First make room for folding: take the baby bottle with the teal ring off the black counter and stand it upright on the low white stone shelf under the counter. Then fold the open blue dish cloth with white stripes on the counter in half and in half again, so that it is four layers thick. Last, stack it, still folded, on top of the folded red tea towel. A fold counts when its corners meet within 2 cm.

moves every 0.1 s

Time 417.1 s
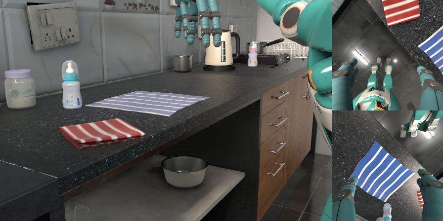C512 R515502536500600500523500403126t500425646i512574647m488574647e573458580 L519504450499600500477500597126t500575645i512426647m488426647e549459383

hold
hold
R498502500500498501500
R495504501501495502500
R492507502501492502500
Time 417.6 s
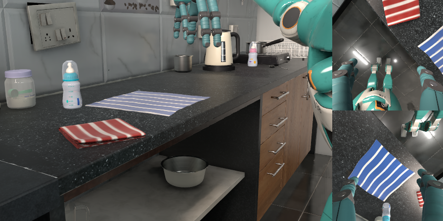C512 R514503536498600500526500403126t500425646i512574647m488574647e573459580 L519504450499600500477500597126t500575645i512426647m488426647e549459383

R489509503501489503500
R486511504502485505500
R484513504503482506500
R482515503504480507500
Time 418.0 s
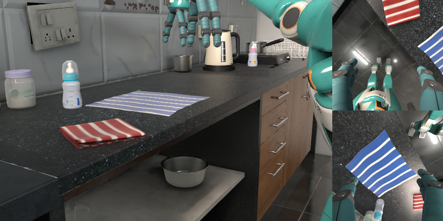C512 R508507537493600501543504410126t500425646i512574647m488574647e570463582 L519504450499600500477500597126t500575645i512426647m488426647e549459383

R479517503505477507500
R476518503506474508500
R474520503507472509500
R474519501508471509500
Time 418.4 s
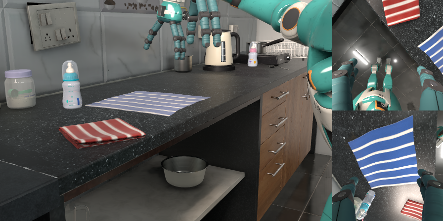C512 R497516539478597504575520437126t500425646i512574647m488574647e566472584 L519504451499600500477500597126t500575645i512426647m488426647e549459383

R474519499510469510500
R473519498511467511500e493523503
R473519498513467511500e492529503
R473517497515467511500e491529501
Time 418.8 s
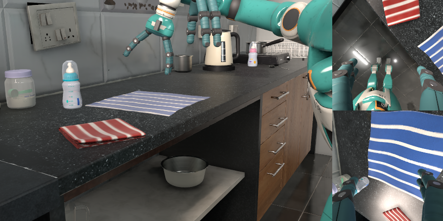C512 R486523538463593505590537477126t500425646i512574647m488574647e562483585 L519504450499600500477500597126t500575645i512426647m488426647e549459383

R474515494516467512500e494527501
R475514493517467512500e495528500 Le500500500
R477513492519468512500e495530499
R478510491520470513500e496529498
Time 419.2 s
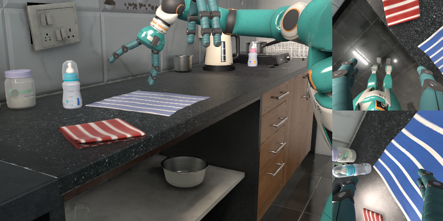C512 R473530535442581503576552539126t500425646i512574647m488574647e559496585 L519504450499600500477500597126t500575645i512426647m488426647e549458383

R481510490521472512500e497529498
R483508490521473512500e499529497
R485505490521475512500e500526497
R487503490521478512500e500524496
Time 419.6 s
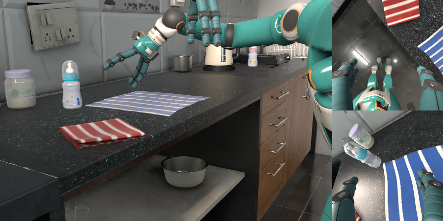C512 R464533530427568500541544580126t500425646i512574647m488574647e558508583 L519504451499600500477500597126t500575645i512426647m488426647e549458383

R490504490520481511500e501525496
R491500491519483511500e502522496
R493501491518485510500e502520496
R494499492516488509500e502517496
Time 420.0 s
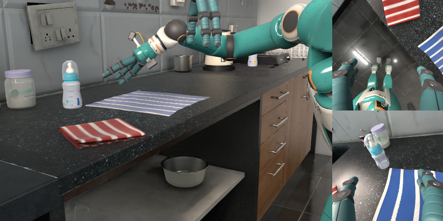C512 R460533526418557498514525596126t500425646i512574647m488574647e558518581 L519504450499600500477500597126t500575645i512426647m488426647e549459383

R496500494514490507500e502515496
R497500495512492506500e502513497
R497500495509494505500e501510497
R498499497507496504500e501507498
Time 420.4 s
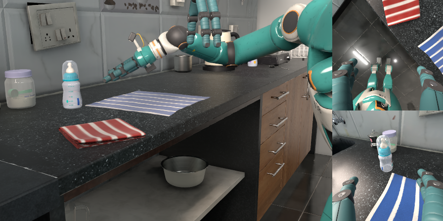C512 R459533524412548496499505600126t500425646i512574647m488574647e559523580 L519504450499600500477500597126t500575645i512426647m488426647e549459383

R499499498504497503500
hold
hold
hold
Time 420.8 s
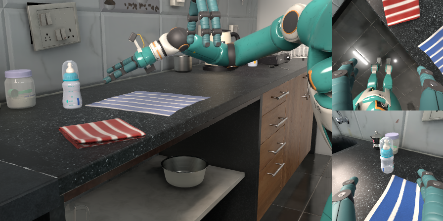C512 R458532523411545495495500600126t500425646i512574647m488574647e559524580 L519504450499600500477500597126t500575645i512426647m488426647e549459383

R488505499t500506500i500494500m500494500
R476510498t500512500i500488500m500488500
R470512497t500511500i500489500m500489500
R469513497501500500500t500509499i500490499m500490499
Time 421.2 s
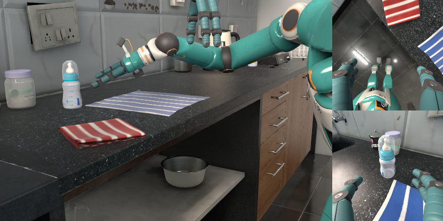C512 R447537522411545495495500600108t500437646i512562647m488562647e554527575 L519504450499600500477500597126t500575645i512426647m488426647e549459383

R471510497t500507500i500489500m500489500
R475507498t500506500i500489500m500489500
R478506498t500506500i500495500m500495500
R479505499t500507500i500496500m500496500
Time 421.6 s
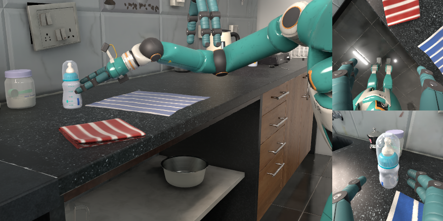C512 R438540521411545496495500600091t500444646i512552647m488552647e547529569 L519504450499600500477500597126t500575645i512426647m488426647e549459383

R480505499t500501500i500499500m500499500
R482504499t500500501i500495500m500495500
R490502500t500500499i500498500m500498500
R497500500t500502500m500499500
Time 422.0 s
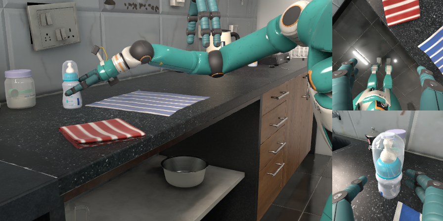C512 R430541520411545496495500600085t500446646i512549647m488549647e543530564 L519504450499600500477500597126t500575645i512426647m488426647e549459383

Rt500510500i500494500m500494500
Rt500504500i500497500m500497500
Rt500504500i500495500m500495500
Rt500502500i500495500m500495500
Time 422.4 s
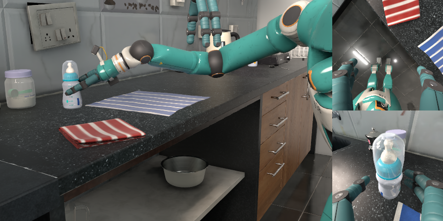C512 R430541520411545496495500600075t500452646i512544647m488544647e543530564 L519504450499600500477500597126t500575645i512426647m488426647e549459383

hold
Rt500503500i500495500m500495500
Rt500503500i500495500m500495500
Rt500503500i500495500m500495500
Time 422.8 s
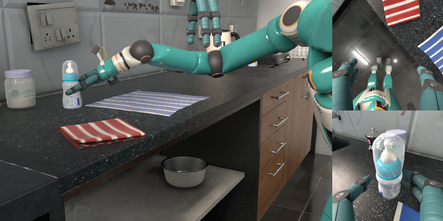C512 R430541520411545496495500600066t500455646i512538647m488538647e543530564 L519504450499600500477500597126t500575645i512426647m488426647e549459383

Rt500504500i500495500m500495500
Rt500504500i500495500m500495500
Rt500504500i500495500m500495500
Rt500505500i500495500m500495500
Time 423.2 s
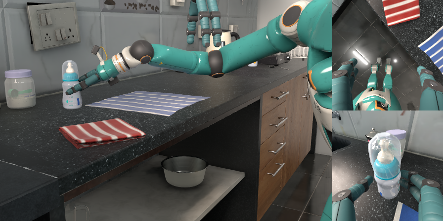C512 R430541520411545496495500600056t500460646i512533647m488533647e543530564 L519504450499600500477500597126t500575645i512426647m488426647e549459383

Rt500505500i500495500m500495500
Rt500505500i500495500m500494500
Rt500505500i500494500m500494500
Rt500502500i500494500m500494500
Rt500504499i500497499m500497499
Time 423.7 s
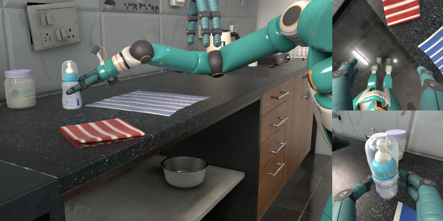C512 R430541520411545496495500600047t500464646i512528647m488528647e543530564 L519504450499600500477500597126t500575645i512426647m488426647e549459383

Rt500511498i500493498m500493498
Rt500518496i500489497m500489497
Rt500519496i500488497m500488497
Rt500519495i500487496m500486496
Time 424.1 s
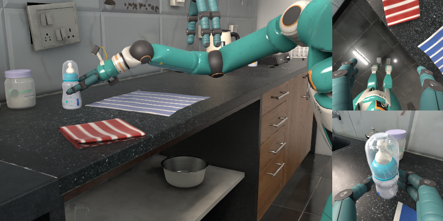C512 R430541520411545496495500600045t500465646i512528647m488527647e543530564 L519504450499600500477500597126t500575645i512426647m488426647e549459383

Ri500486496
hold
hold
R500486501
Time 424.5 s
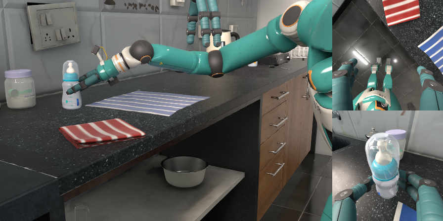C512 R430541520411545496495500600045t500466645i512528647m488527647e543530564 L519504450499600500477500597126t500575645i512426647m488426647e549459383

R502472503
R510467510499500500500
R519470518498499499500
R528473527e525480530
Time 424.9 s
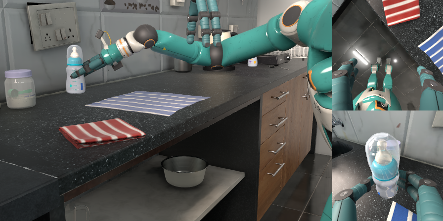C512 R435528525411546494494501600045t500466645i512528647m488527647e545522570 L519504450499600500477500597126t500575645i512426647m488426647e549459383

R534478532499499500500
R537482534
R538485534500499499500e543477530
R539490534501498499500e545490524
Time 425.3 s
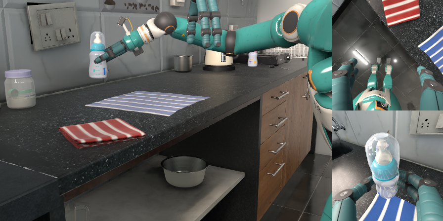C512 R451520539411546493493502600045t500466645i512528647m488527647e562512585 L519504450499600500477500597126t500575645i512426647m488426647e549459383

R539495535501499499500e546501519
R540499536501499499500e547510514
R541499537e549516510
R541500537500499500500e549518506
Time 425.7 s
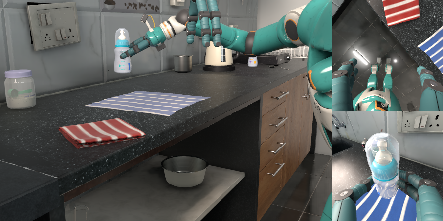C512 R466519553412547491490500600045t500466645i512528647m488527647e583516592 L519504450499600500477500597126t500575645i512426647m488426647e549459383

R542500536e550517503
R542500536500499500500e550515500
R543500536e547515496
R543500535e547513494
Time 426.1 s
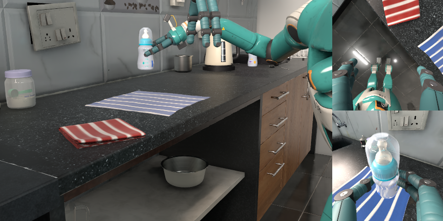C512 R487518570412546489488501599045t500466645i512528647m488527647e604522592 L519504450499600500477500597126t500575645i512426647m488426647e549459383

R544501533
R545501533500501500500
R545500532
R545500530500501500500
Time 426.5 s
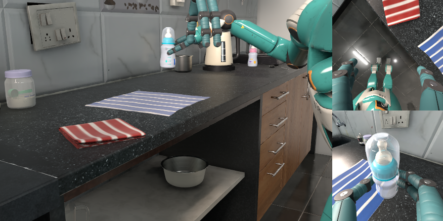C512 R506519585412546490489500599045t500466645i512528647m488527647e624526588 L519504450499600500477500597126t500575645i512426647m488426647e549459383

R545500530500502500500
R545500529500503500500
R546500528500503500500
R547500527500503500500
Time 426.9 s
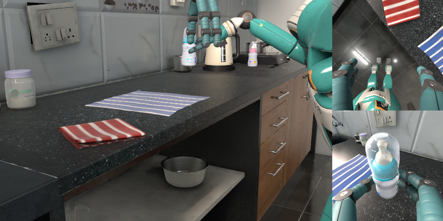C512 R526519598411546493492500600045t500466645i512528647m488527647e640529580 L519504450499600500477500597126t500575645i512426647m488426647e549459383

R547500526500504500500
R547500525500504500500
R547500524500504499500
R548500523500505499500
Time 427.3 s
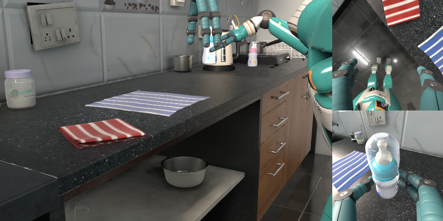C512 R547519609411546498498500600045t500466645i512528647m488527647e651529572 L519504450499600500477500597126t500575645i512426647m488426647e549459383

R549501522500506500500
R549503521500506500500e516505480
R549504520500507500500
R549505519500507500500
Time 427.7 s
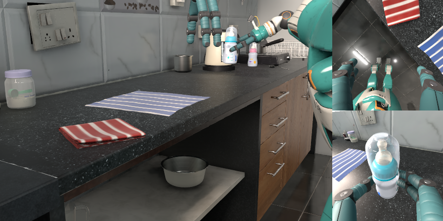C512 R569520619411545507508500600045t500466645i512528647m488527647e659530563 L519504451499600500477500597126t500575645i512426647m488426647e549459383

R550507518500507500500
R550508516500508500500
R550508515500508499500
R551509514500508499500
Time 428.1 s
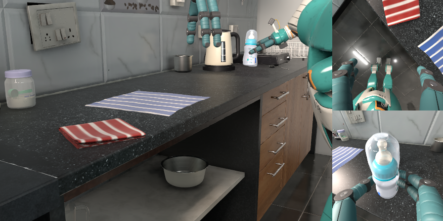C512 R591523627413546517519500598045t500466645i512528647m488527647e666530555 L519504450499600500477500597126t500575645i512426647m488426647e549459383

R551510513500509500500
R550511511500509500500e507503484
R551513510499509499500
R550517508499509499500
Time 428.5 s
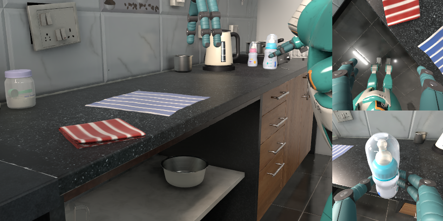C512 R613529633416546528532501595045t500466645i512528647m488527647e670530548 L519504450499600500477500597126t500575645i512426647m488426647e549459383

R548519505498509499500
R540518503498507498500
R530515502498506498500
R516509501
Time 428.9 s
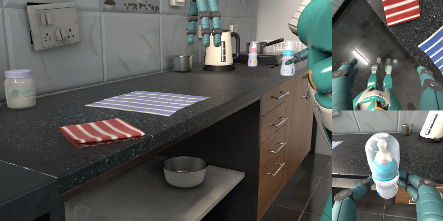C512 R631536635420548536543503590045t500466645i512528647m488527647e672530543 L519504450499600500477500597126t500575645i512426647m488426647e549459383

R505503500
hold
hold
R507514497497502499500
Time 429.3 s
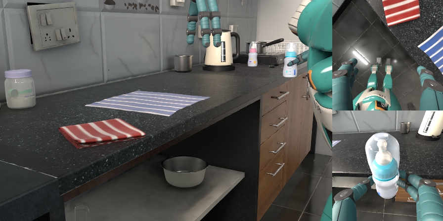C512 R633538635421549537544503590045t500466645i512528647m488527647e672530543 L519504450499600500477500597126t500575645i512426647m488426647e549459383

R515529494494503499500
R518539492492504499500e497511492
R516545490491504499500e495514491
R508549487490503499500
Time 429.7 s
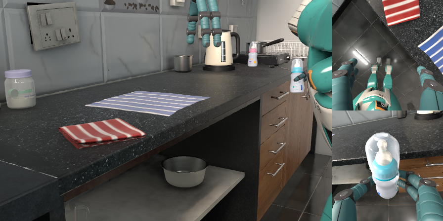C512 R640556631424555535549514586045t500466645i512528647m488527647e671534539 L519504450499600500477500597126t500575645i512426647m488426647e549459383

R502549485491502499500
R497548484492502500500
R493548484492501500500
R487548484493500499500e489519492
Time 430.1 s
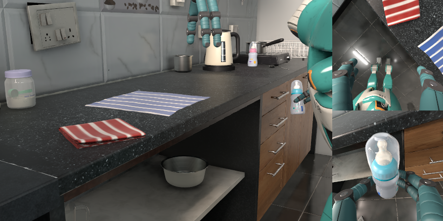C512 R638578624425559529550524583045t500466645i512528647m488527647e669541534 L519504450499600500477500597126t500575645i512426647m488426647e549459383

R481545486495499499500
R475542487496499498500
R471541488496499497500
R470541488496498498500
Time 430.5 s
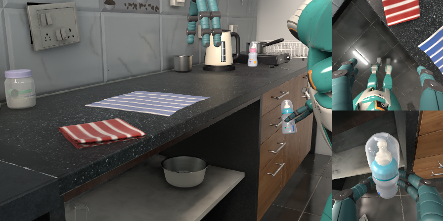C512 R626597618426563523550528582045t500466645i512528647m488527647e663549531 L519504450499600500477500597126t500575645i512426647m488426647e549459383

R470541489497498498500e484518497
R469540492498500497500e482519496
R467538496499501497500e481518498
R464536502502503497500
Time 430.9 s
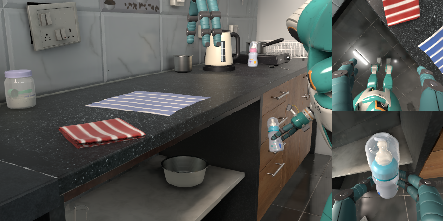C512 R612615615428566522551528581045t500466645i512528647m488527647e655557530 L519504450499600500477500597126t500575645i512426647m488426647e549459383

R462533509504505496500
R461531513506506495500
R461530515507506495500
R460530516508507496500e468519502
